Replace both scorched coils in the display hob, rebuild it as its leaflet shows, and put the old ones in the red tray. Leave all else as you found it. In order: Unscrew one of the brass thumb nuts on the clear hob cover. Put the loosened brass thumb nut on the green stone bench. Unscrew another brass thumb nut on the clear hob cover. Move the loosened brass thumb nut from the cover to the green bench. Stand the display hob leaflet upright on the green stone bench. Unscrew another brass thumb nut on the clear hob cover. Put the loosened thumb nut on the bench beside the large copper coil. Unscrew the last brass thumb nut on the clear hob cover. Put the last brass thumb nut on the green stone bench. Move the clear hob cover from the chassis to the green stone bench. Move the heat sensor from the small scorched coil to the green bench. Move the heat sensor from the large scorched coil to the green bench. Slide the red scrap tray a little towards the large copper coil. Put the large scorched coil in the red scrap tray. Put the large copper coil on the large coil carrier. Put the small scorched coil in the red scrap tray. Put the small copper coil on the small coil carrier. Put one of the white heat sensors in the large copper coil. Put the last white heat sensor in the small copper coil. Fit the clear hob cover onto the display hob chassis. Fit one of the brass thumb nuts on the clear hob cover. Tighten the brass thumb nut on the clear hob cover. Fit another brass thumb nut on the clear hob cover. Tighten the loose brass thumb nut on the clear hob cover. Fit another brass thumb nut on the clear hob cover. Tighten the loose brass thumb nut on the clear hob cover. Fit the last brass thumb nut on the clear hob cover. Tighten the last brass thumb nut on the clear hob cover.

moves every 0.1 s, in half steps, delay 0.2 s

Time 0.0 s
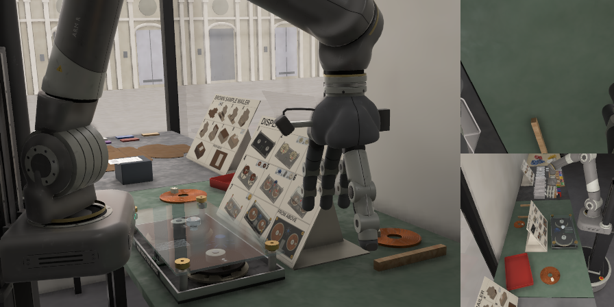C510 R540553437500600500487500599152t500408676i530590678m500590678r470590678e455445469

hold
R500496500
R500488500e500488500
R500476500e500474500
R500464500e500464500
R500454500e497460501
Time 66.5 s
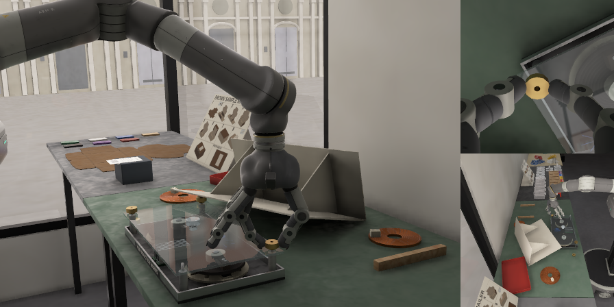C510 R517583494500600500401500489022t500476676i530610668m500522677r470610669e439468535

R498500499500390500500i500495503r500492505
R498500499500390500500i500496502
R498500499500390500500
R497500501498390499500i500497501r500499500
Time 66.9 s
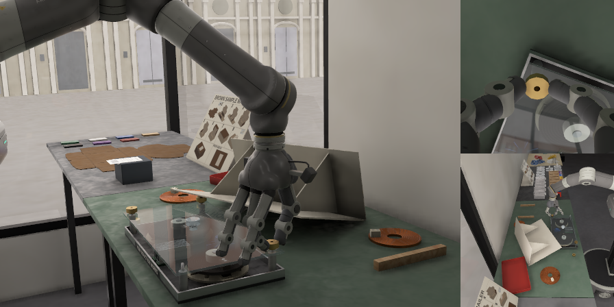C510 R517583494500600500443501418022t500476676i530603673m500522677r470601674e441458526

R498498499498388499500i500497501
R498498499500386500500i500496502r500499500
R498500499500384500500i500496502r500497501e511472454
R498500499500386500500
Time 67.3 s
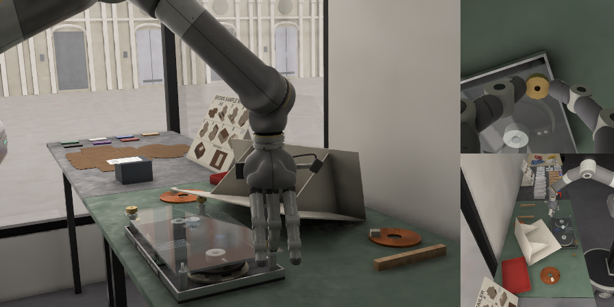C510 R517583494501600500526500403022t500476676i530599675m500522678r470599675e444450516

R498498499499386502500i500497501r500497501
R498498499499384502500
R499500497500384500500
R498500499500384500500
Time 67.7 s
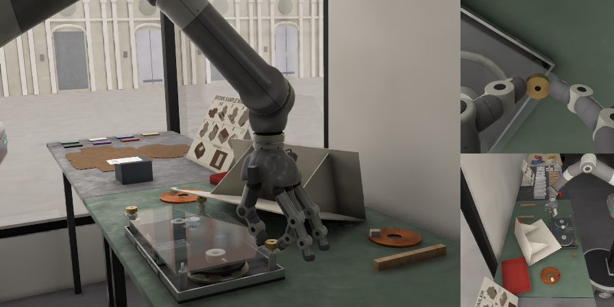C510 R517583494500600500592500460022t500477676i530594676m500522678r470595676e446445506

R498498499500386500500
R499500497499386502500
R500500500499386502500e509494458
R500498500500386500500
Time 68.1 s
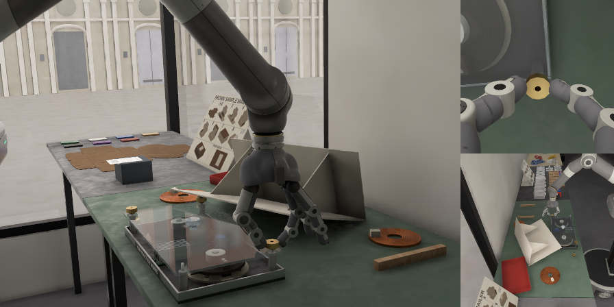C510 R517583494501600500588500547022t500477676i530594676m500522678r470595676e448442495

R500498500500384500500
R500500500500384500500
R500500500500386500500
R500498500500386500500
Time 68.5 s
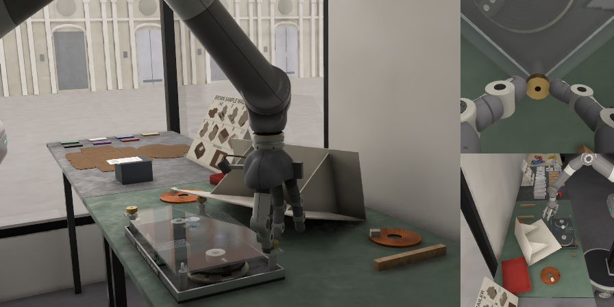C510 R517582494501600500518500598022t500477676i530594676m500522678r470595676e450441484

R500500500499384502500e507504463
R500500500500386500500
R499500502500386500500
R497500501500396500500
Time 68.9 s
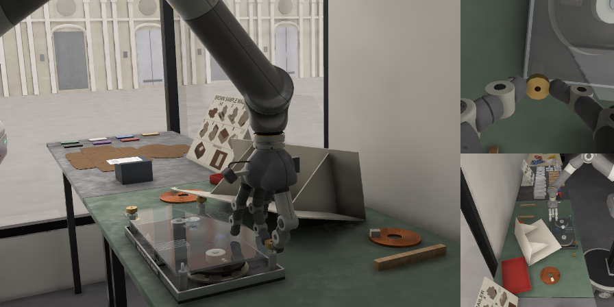C510 R517582494500600500435500576022t500477676i530594676m500522678r470595676e451441475

R499500502500440500500
R499500502500482500500
hold
hold
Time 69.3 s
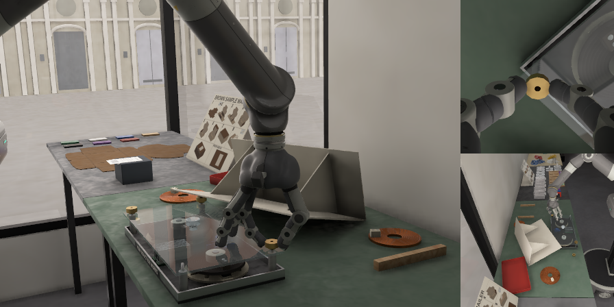C510 R517582494500600500406500535022t500477676i530594676m500522678r470595676e452442470

R497498501500504500500t500507498m500489496
R497498501500508500500t500502499m500497499
R498498499500518500500t500499500m500501500
R500498500500530500500t500498500m500503500
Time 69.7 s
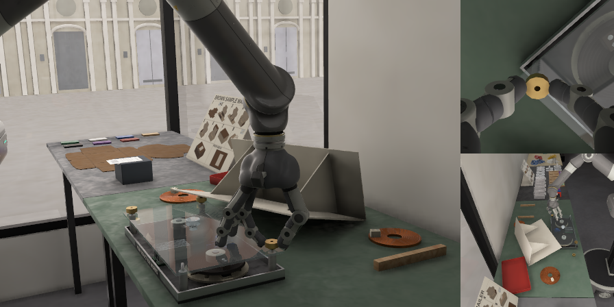C510 R517582494500600500407500538023t500476676i530594676m500522678r470595676e452442470

R500500500500556500500t500497500m500504500
R500500500500582500500m500503500
R500498500500598500500i500506497r500505497
R500498500500608500500i500516491r500516491
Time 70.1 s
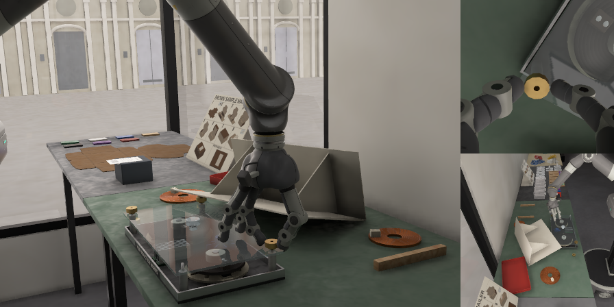C510 R517582494500600500431500573029t500473676i530594676m500526678r470595676e451441474

R500500500500614500500i500520488r500517491e491496549
R500500500500614500500i500519488r500520487
R500500500500614500500i500515490r500515489
R498500499500616500500i500509493r500510492
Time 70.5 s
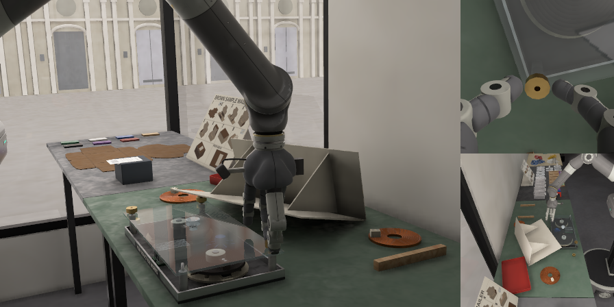C510 R517582494500600500511500599031t500472676i530614665m500526678r470613666e450441484

R498500499500614500500i500505496r500505496
R500500500500614500500r500503498
R500500500500612500500i500501499
R500500500500614500500e490512553
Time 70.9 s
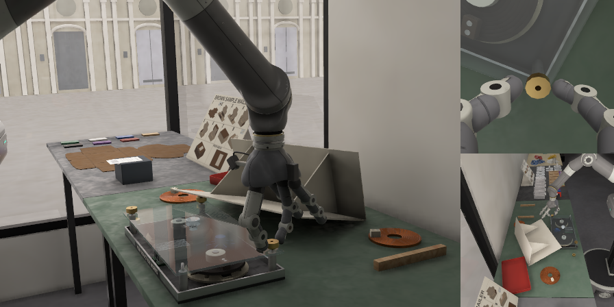C510 R517582494500600500584500554031t500472676i530624657m500526678r470624657e448441494

R500500500500614500500i500501499
R499500502500612500500i500503497
R500500500500614500500
R501500498500614500500
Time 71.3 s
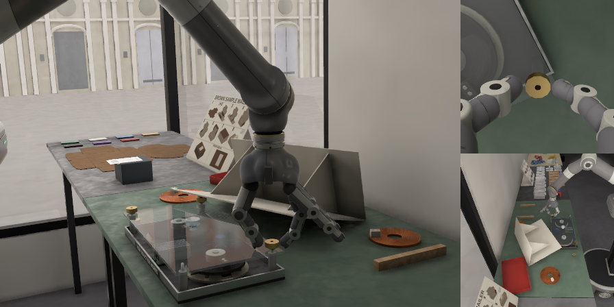C510 R517582494500600500595500468031t500472676i530622659m500526678r470625657e446444505

R500500500500614500500
R499500502500614500500i500504496e488526552
R500500500500612500500
R500500500500612500500
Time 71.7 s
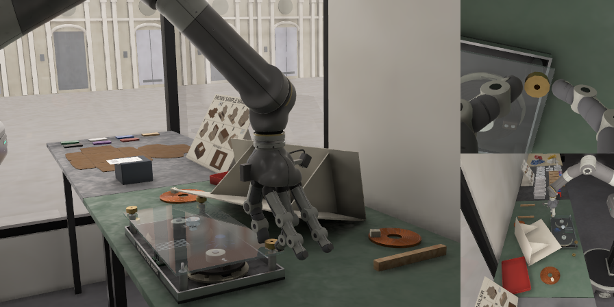C510 R517582494500600500534500406031t500472676i530622659m500526678r470625657e444450516

R500502500500614500500
R500502500500614500500
R500500500500610500500
R500500500500608500500e485544544
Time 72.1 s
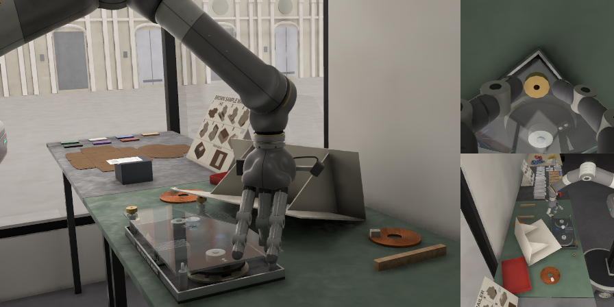C510 R517582494500600500449500414031t500472676i530622659m500526678r470625657e442457525

R498500499500608500500
R500502500500608500500
R501502498500606500500
R500502500500604500500
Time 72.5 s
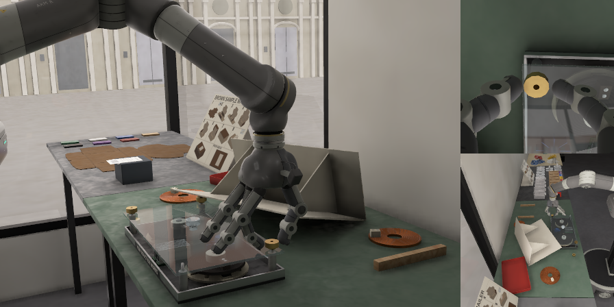C510 R517582494500600500402500481031t500472676i530622659m500526678r470625657e439467534

R500500500500576500500
R500500500500532500500
R500500500500506500500
hold
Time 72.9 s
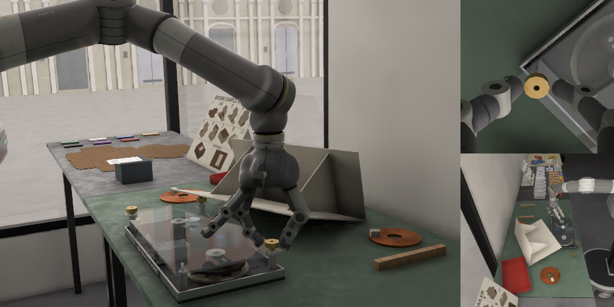C510 R517582494501600500407500536031t500472676i530622659m500526678r470625657e438473538

Rt500502499i500503498
Rt500506499m500495500
hold
Rt500499500
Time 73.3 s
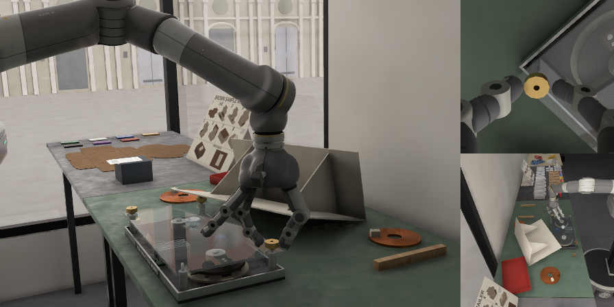C510 R517582494501600500407500536028t500474676i530624658m500525678r470625657e437473538

R498500499t500501499m500498499
Rt500506498i500496504m500492497r500498502
Rt500511497i500493506m500487495r500493506
R500500500500472500500t500511497i500493506m500486495r500492507
R500500500500428500500i500492506m500486495r500492507
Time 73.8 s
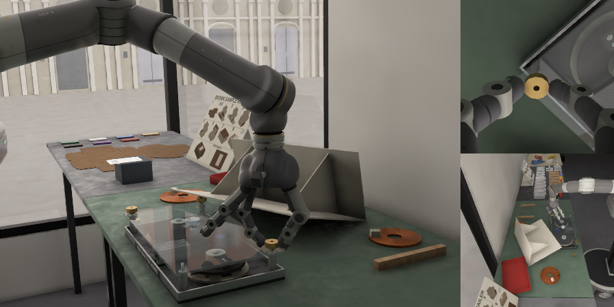C510 R517582494501600500407500536023t500475675i530621660m500522677r470622659e438473538

R498500499500400500500t500510497i500492506r500492506
R498500499500392500500i500492506r500492506
R500500500500392500500i500492505r500493505e510462471
R500500500498390499500i500492505
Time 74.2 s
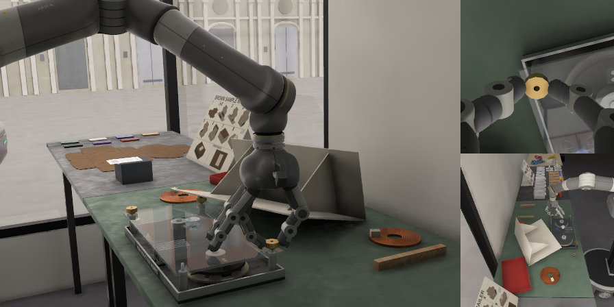C510 R517582494500600500405501469022t500476675i530612667m500521677r470612667e440465532

R498500499498390499500i500493504r500498501
R498500499500390500500i500493504
R498500499499390502500r500499501
R498500499499388502500i500495502r500496502
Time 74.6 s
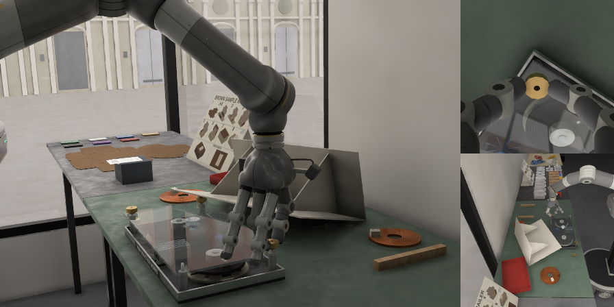C510 R517582494501600500461500408022t500476675i530603673m500521677r470607670e442456525

R498500499500386500500
R498500499500386500500i500497501r500498501
R498500499500386500500i500497501r500497502
R498500499500386500500
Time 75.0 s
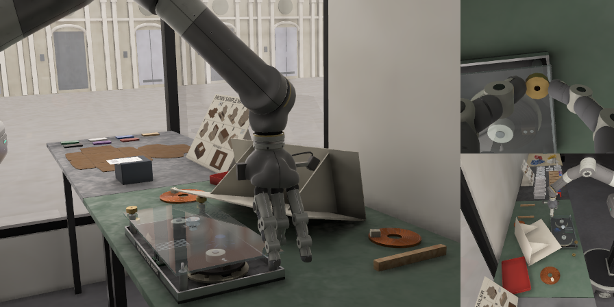C510 R517582494501600500547500412022t500476675i530597675m500521677r470604672e444449514

R498500499500384500500e510482456
R498500499499384502500r500500499
R498500499499386502500
R498500499500386500500r500499500
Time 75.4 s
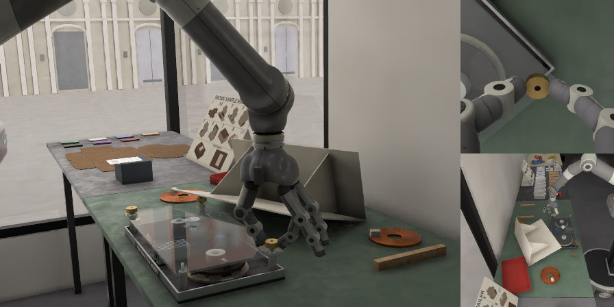C510 R517582494500600500598499482022t500477675i530595676m500522677r470601674e446444504

R500500500500386500500m500485495r500495502
R500500500500386500500
R500500500500384500500r500495502
R498500499500384500500
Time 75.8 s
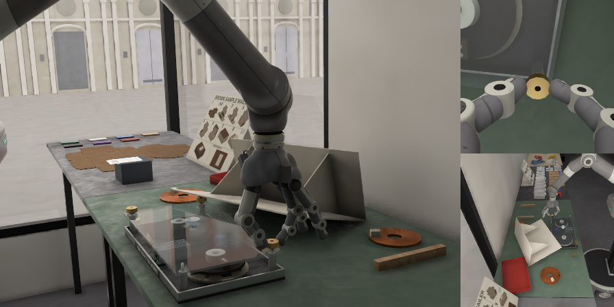C510 R517582494501600500576500565022t500477675i530595676m500522677r470597675e449441493

R498500499500386500500
R500500500500386500500
R500500500500386500500e507502463
R498500499500386500500
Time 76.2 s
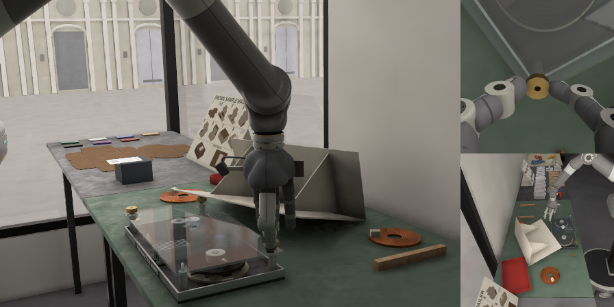C510 R517582494501600500496500600022t500477675i530595676m500522677r470595676e450440482

R497500501500384500500
R500500500500386500500
R500500500500398500500
R500500500500440500500
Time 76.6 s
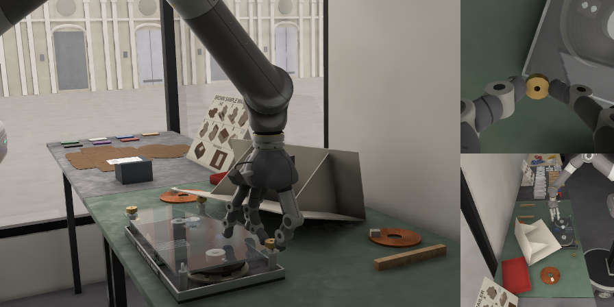C510 R517582494500600500420500559021t500477675i530595676m500521677r470595676e452441473

R500500500500482500500
hold
hold
R500492500500500500500
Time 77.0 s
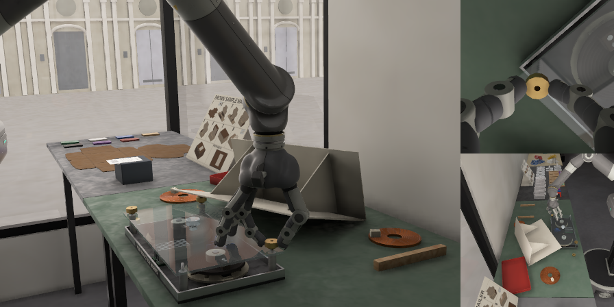C510 R517582494500600500407500536021t500477675i530595676m500521677r470595676e452442470

R498482499
R497474501
R498466504500502500500
R491452509500506500500
R480440519500514500500
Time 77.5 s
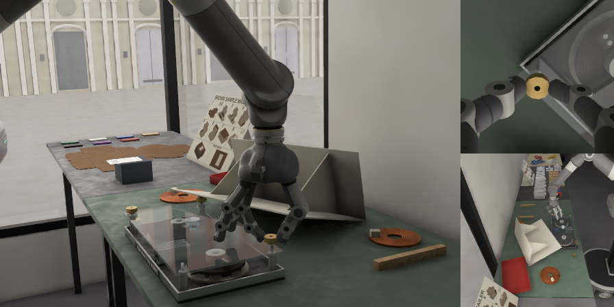C510 R516578494500600500407500536021t500477675i530595676m500521677r470595676e450439469

R455446542500528500500
R431464564499542502500
R419482579499550502500
R418494582499554502500
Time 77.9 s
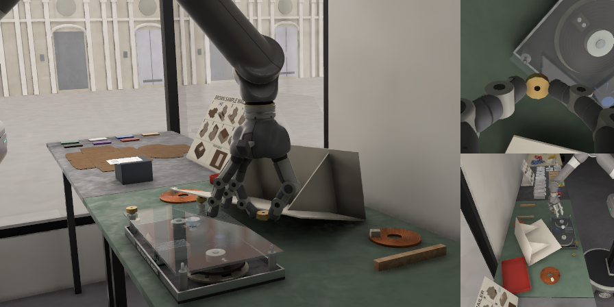C510 R509567501501600500414501551021t500477675i530595676m500521677r470595676e441428475

R420500586499556502500
R425500590500556500500
R429500595499556502500e460486574
R434498599499556502500
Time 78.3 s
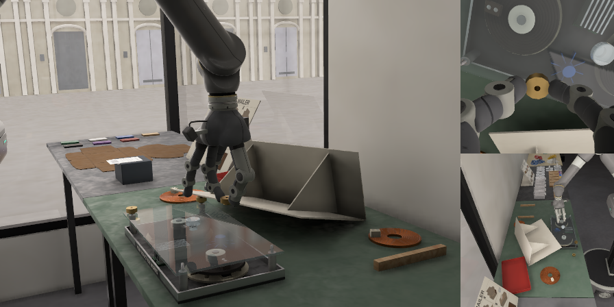C510 R491565520501600500442500582021t500477675i530595676m500521677r470595676e432422489

R440500604499558502500
R446500605500558500500
R454500607500558500500
R462500610502558501500
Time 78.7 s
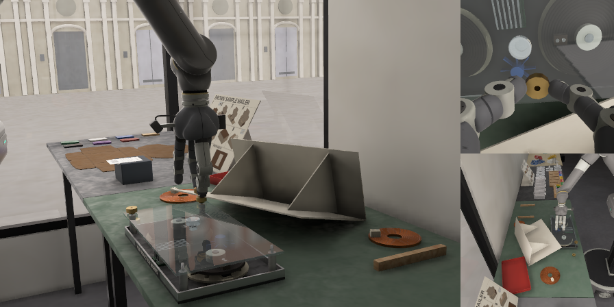C510 R477565542500600499483501599021t500477675i530595676m500521677r470595676e424422506

R469500614502556501500
R475500615500556500500
R479500616500556500500
R485502617501556498500
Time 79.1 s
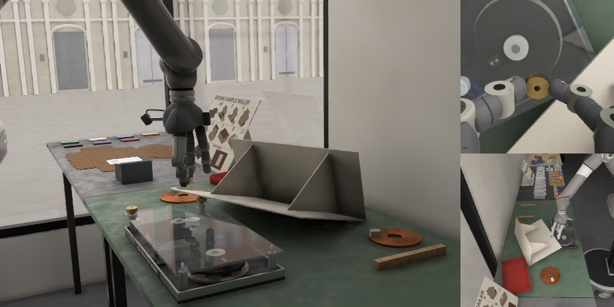C510 R469565567499600499527501596021t500477675i530595676m500521677r470595676e418427521

R492508616501554498500
R495522611503550499500
R498554590503542499500
R499584566501530498500
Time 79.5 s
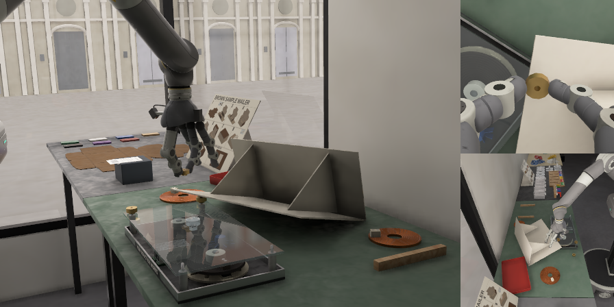C510 R467567593500600499565501576021t500477675i530595676m500521677r470595676e414440537

R502598537503516499500
R502596514503506499500
R503580499503502499500
R501562498
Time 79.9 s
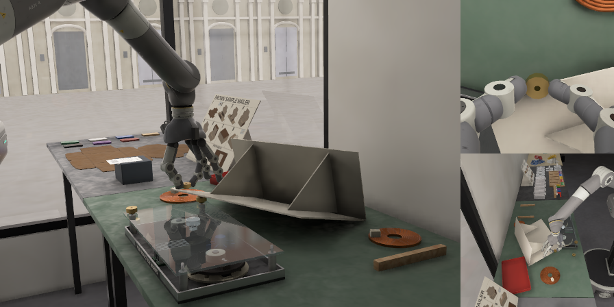C510 R466585606499600499579501561021t500477675i530595676m500521677r470595676e417457548

R496552494
R498550490r500494504
Rr500493504
R501530489r500492505
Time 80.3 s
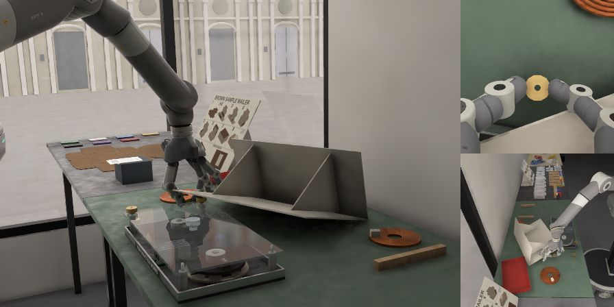C510 R466594607505600502579495561021t500477675i530595676m500521677r470608668e416460550

Rr500492505
hold
R501520489r500492505
R500510491
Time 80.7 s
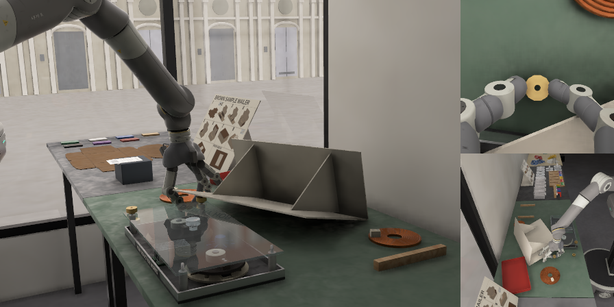C510 R466596607506600503579493561021t500477675i530595676m500521677r470614665e415460550

R500498491
R499488493r500492505
R499480493
R498474495r500492505
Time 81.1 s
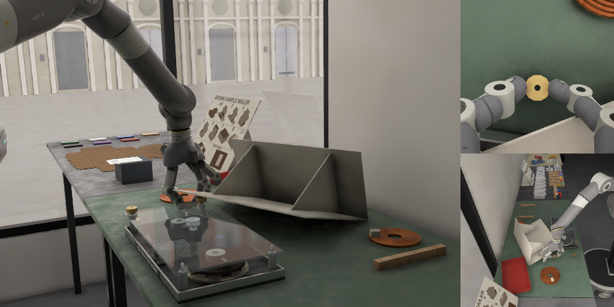C510 R466595607504600502579496561021t500477675i530595676m500521677r470614665e416460549

R496470498r500493505e494488499
R494466499r500494504e487482498
R489464499r500493504e487476494
R487462500r500492504e486472493
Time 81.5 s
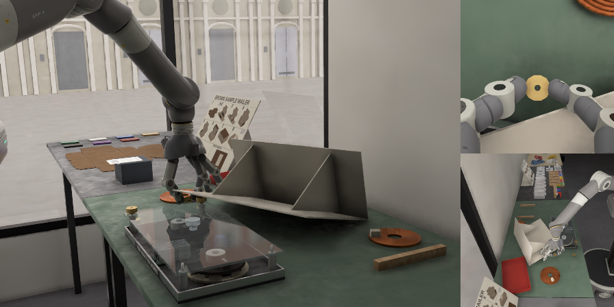C510 R465589607500600500579500561021t500477675i530595676m500521677r470605670e415456548

R482462500r500493504e484470492
R482466500e486474493
R487474500e489480495
R494486499e495490497
